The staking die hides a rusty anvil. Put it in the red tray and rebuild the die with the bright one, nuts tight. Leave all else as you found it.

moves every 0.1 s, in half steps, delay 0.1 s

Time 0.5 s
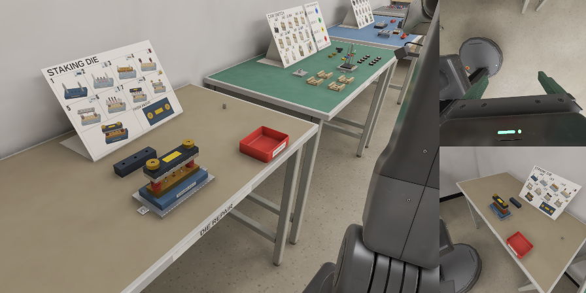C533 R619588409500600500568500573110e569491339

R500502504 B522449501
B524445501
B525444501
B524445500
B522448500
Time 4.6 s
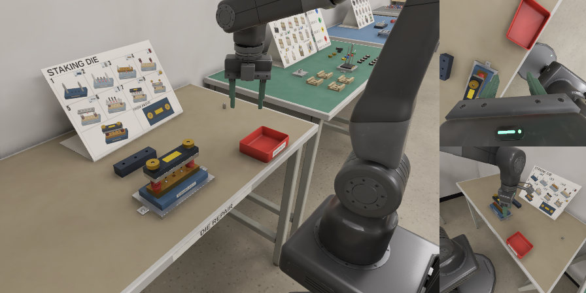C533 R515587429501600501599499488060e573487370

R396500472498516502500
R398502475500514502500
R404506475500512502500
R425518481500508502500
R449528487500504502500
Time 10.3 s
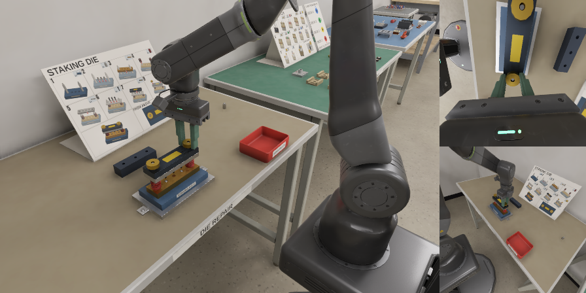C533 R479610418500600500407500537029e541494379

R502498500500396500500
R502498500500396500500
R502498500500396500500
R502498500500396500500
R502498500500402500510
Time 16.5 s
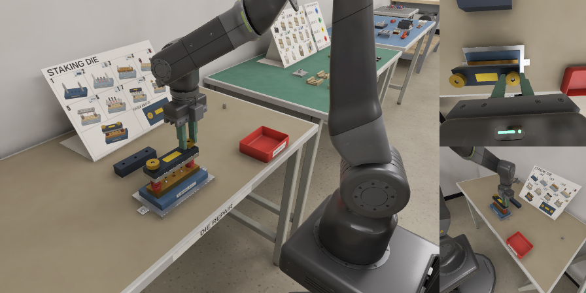C533 R479609418500600500552500586029e542494379

R502500500500398500500
R502500500500398500500
R502500500498398500500
R502500500500398500500
R502500500500398500500
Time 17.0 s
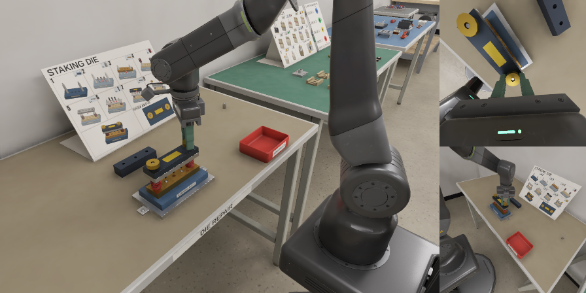C533 R479609418500600500458500591029e541494379

R502500500500398500500
R502500500500398500500
R502500500500398500500
R502500500500398500500
R502500500500398500500
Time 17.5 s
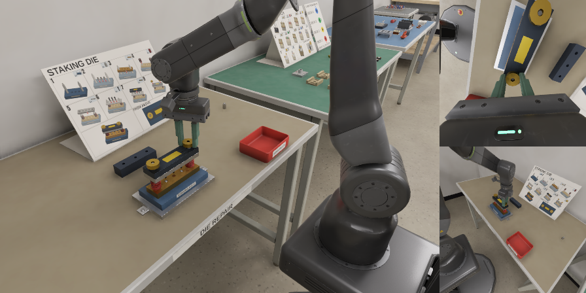C533 R479609418500600500401500515029e542494379

R502500500500398500500
R502500500500398500500
R502500500500398500500
R502500500500404500510
R502500500500440500500
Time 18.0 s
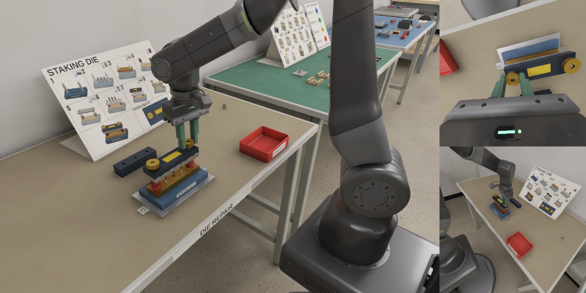C533 R480609418500600500432500427029e542494379

hold
hold
hold
hold
hold
hold
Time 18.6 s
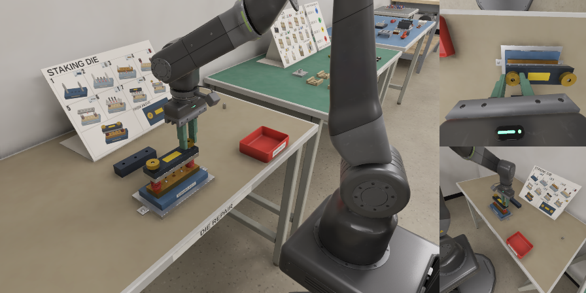C533 R480609418500600500445500416031e542494379

hold
hold
R502498500500506500500
R502498500500542500500
R502498498500582500500
R502498498500600500500
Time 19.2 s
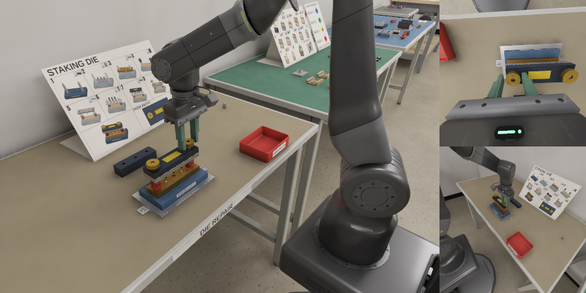C533 R480609418500600500434500425039e542494379

R502500500500602500500
R502500500500602500500
R500498500500602500500
R500498500500602500500
R502500498500602498500
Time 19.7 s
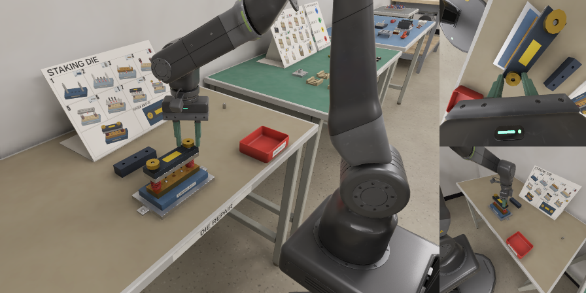C533 R480609418500600500401500512039e542494379

R502500498500602498500
R502498500502602500500
R502498500502602500500
R502498500500602500500
R502500500500602500500
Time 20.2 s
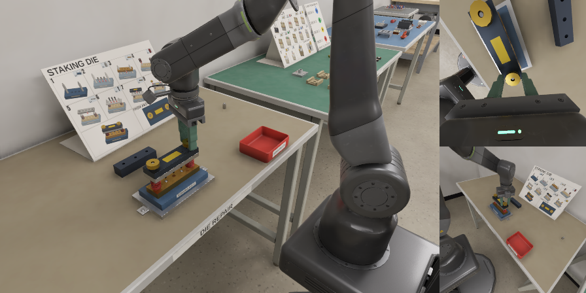C533 R480609418500600500455500589039e542494379

R502500500500602500500
R502500498500602500500
R502498500500602500500
R502498500500602500500
R502498500500602500500
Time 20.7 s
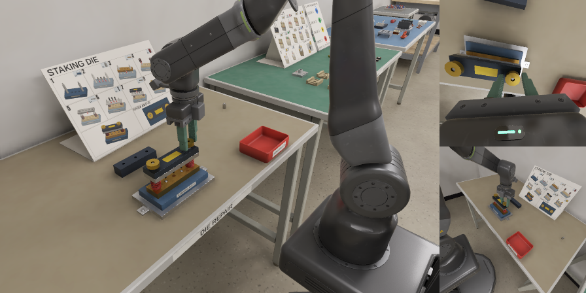C533 R480609418501600500549500587039e541494379

R500500498500602500500
R500500498502602500500
R502498500502602500500
R502498500500602500500
R502500500500602500500
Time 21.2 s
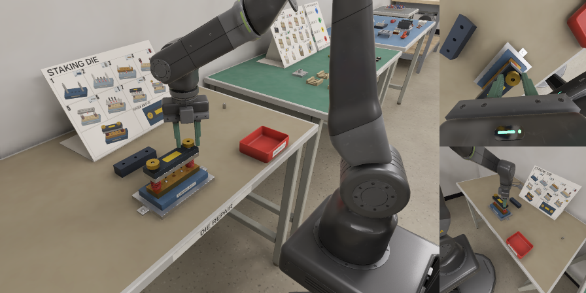C533 R479609418501600500600499508039e541494379

R502500500500602500500
R502498498500602500500
R502498500502602500500
R502498500502602500500
R502500498500594500500
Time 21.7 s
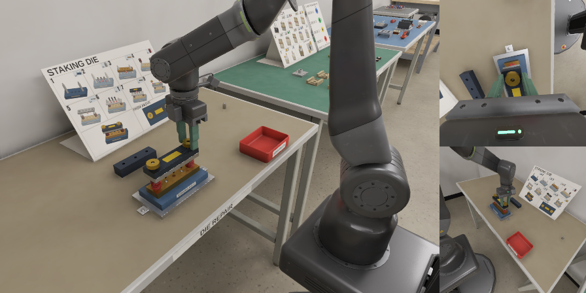C533 R480609418501600500562499421039e541494379

R502500500500558500500
hold
hold
R502498498500500502461
hold
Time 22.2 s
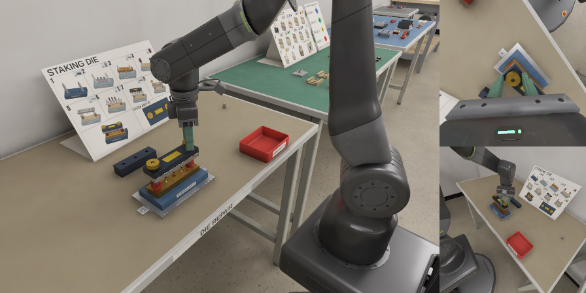C533 R480609418501600500521500402039e541494380

hold
hold
hold
hold
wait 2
R502500500500456500500
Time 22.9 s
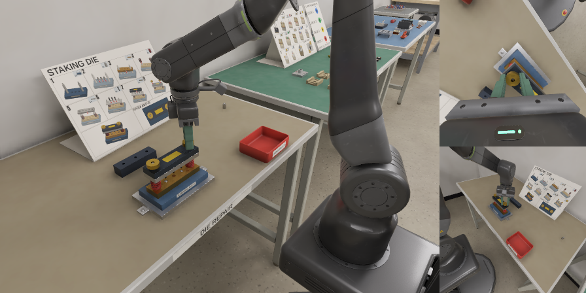C533 R480609418500600500521500402029e542494379

R502500500500412500500
R502500500500400500500
R502500498500398500500
R502500498500398500500
R502500498500398500500
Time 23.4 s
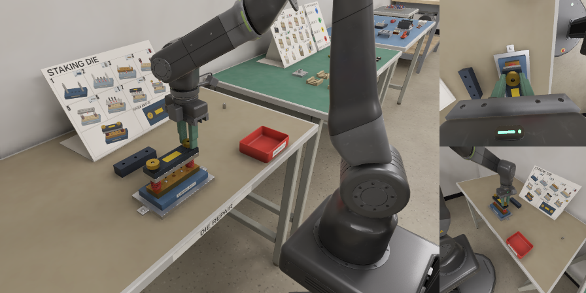C533 R480609418500600500580500440029e542494379

R502500498500398500500
R502500498500398500500
R502500498500398500500
R502500498500398500500
R502500498498398500500
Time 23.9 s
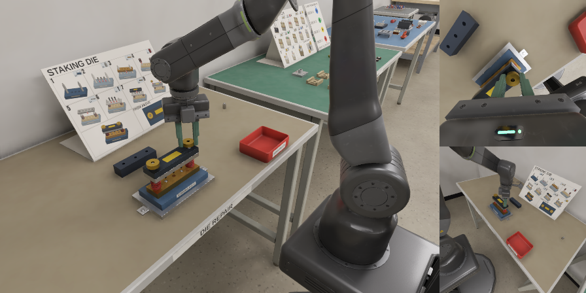C533 R479609418500600500594500533029e541494379

R502500498498398500500
R504500498500398500500
R504500498500398500500
R504500498498398500500
R504500498498398500500
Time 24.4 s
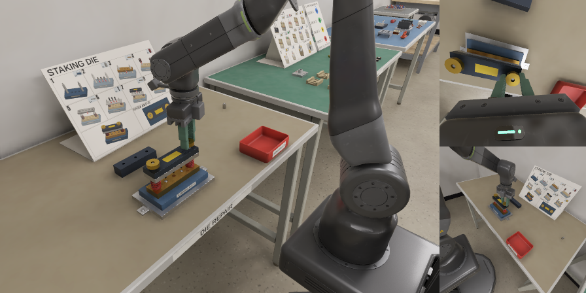C533 R479609418500600500525500597029e542494379

R504500500498398500500
R504500500498398500500
R504500500498398500500
R504500500498398500500
R504500500498398500500
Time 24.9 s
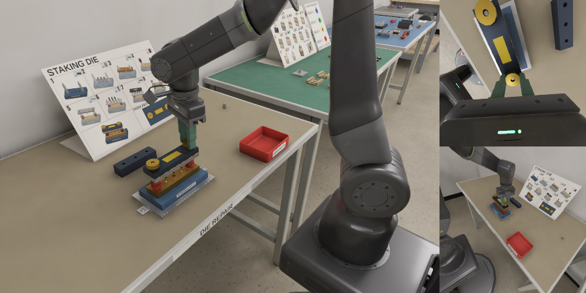C533 R479609418500600500433500574029e542494379

R504500500500398500500
R504500500500398500500
R502500500500398498500
R502500500500398498500
R502500500500398500500
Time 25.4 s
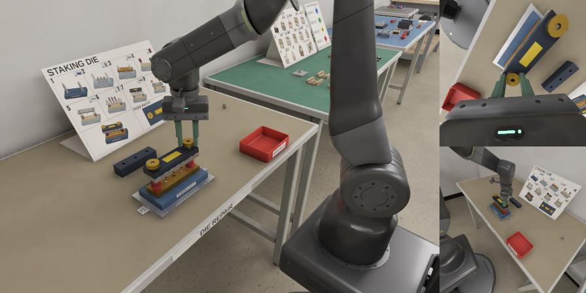C533 R479609418500600500401500486029e542494379

R502500500500398500500
R502500500500406500510
R502500500500442500500
R502500500500480500500
hold
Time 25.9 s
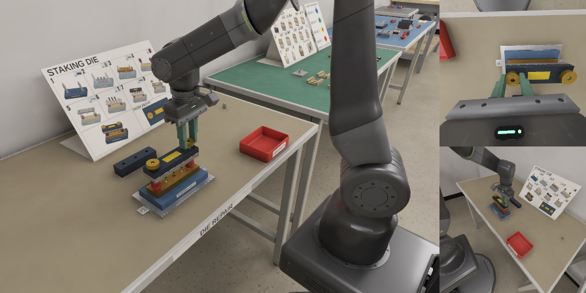C533 R480609418500600500444500417037e542494379

R502498500500508500500
R502498500500544500500
R500498500500582500500
R500498500500598500500
R502500500500602500500
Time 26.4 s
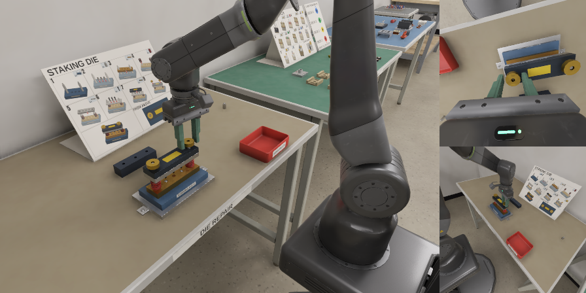C533 R480609418500600500421500438039e542494379

R502500500500602500500
R502498498500602500500
R502498498500602500500
R502498500500602498500
R502500500500602498500
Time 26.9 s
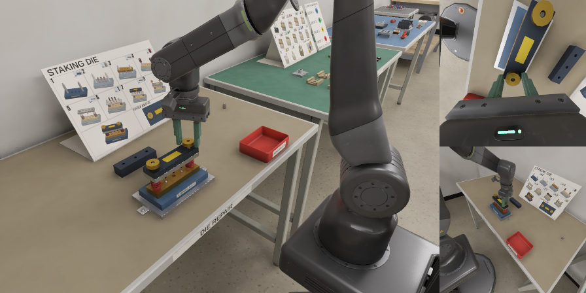C533 R480609418500600500405500531039e542494379

R502500500500602500500
R502498500500602500500
R502498500502602500500
R500500498502602500500
R502500498500602500500
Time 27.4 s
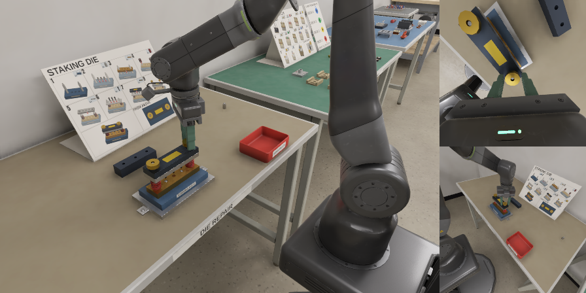C533 R480609418500600500473500596039e542494379

R502498500500602500500
R502498500500602500500
R502500500500602500500
R502500500500602500500
R500498500500602500500
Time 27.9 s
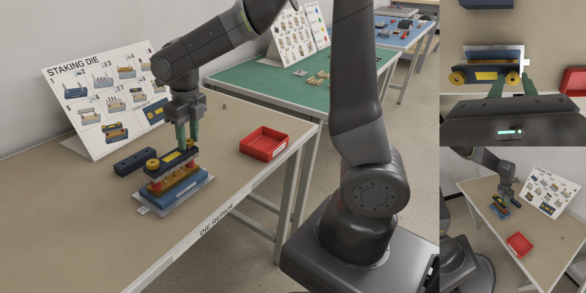C533 R480609418500600500565500576039e542494379

R502498498500602500500
R502500498500602500500
R502498500500602500500
R502498500502602500500
R502498500502602500500
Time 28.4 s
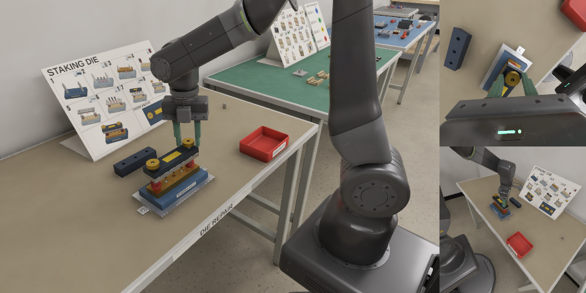C533 R480609418501600499599499488039e541494379

R502500498500602500500
R502500500500602500500
R500500500500602500500
R500498500502594500500
R502498500502558500500
